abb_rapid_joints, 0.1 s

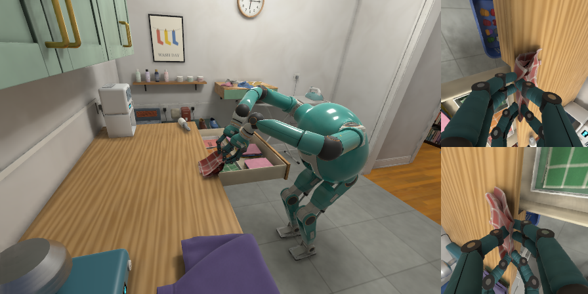R joints 140 31 -106 64 -77 55 54, 692 57 954, 47 17 -87, -87 -10 -49, 0, tips 0 -16 145, 12 1 147, -12 2 146. L joints 113 59 -66 84 -101 73 44, 691 135 956, 48 -17 -86, 86 -11 50, 0, tips 0 10 146, 12 -4 147, -12 -2 147. Torso joints 371. Base. Camera 947 925 1433, -24 -86 -44, -97 26 3
T_ROB_R: MoveAbsJ [139.8,30.9,-105.6,63.7,-77.0,55.5,54.1], vmax, fine, tool0;
T_ROB_R: g_MoveTo 0.0;
T_ROB_R: Set_thumb [0.0,-15.5,145.2];
T_ROB_R: Set_index [11.5,0.7,146.6];
T_ROB_R: Set_middle [-11.5,2.1,146.3];
T_ROB_L: MoveAbsJ [113.0,58.8,-66.4,84.2,-101.3,73.2,43.7], vmax, fine, tool0;
T_ROB_L: g_MoveTo 0.0;
T_ROB_L: Set_thumb [0.0,9.7,146.5];
T_ROB_L: Set_index [11.5,-4.2,146.7];
T_ROB_L: Set_middle [-11.5,-2.2,147.4];
Set_torso [371.4];
Set_base [0.0,0.0,0.0];

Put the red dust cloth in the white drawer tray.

T_ROB_R: MoveAbsJ [140.2,30.5,-104.6,61.8,-75.4,57.9,52.0], vmax, fine, tool0;
T_ROB_R: Set_thumb [0.0,3.7,136.4];
T_ROB_R: Set_index [11.5,-13.4,139.3];
T_ROB_R: Set_middle [-11.5,-10.6,139.6];
T_ROB_L: MoveAbsJ [114.4,58.2,-66.2,82.9,-99.9,75.5,42.9], vmax, fine, tool0;
T_ROB_L: g_MoveTo 0.4;
T_ROB_L: Set_thumb [0.0,-12.5,134.9];
T_ROB_L: Set_index [11.5,11.0,139.3];
T_ROB_L: Set_middle [-11.5,14.3,138.6];
Set_base [0.0,-0.2,0.0];
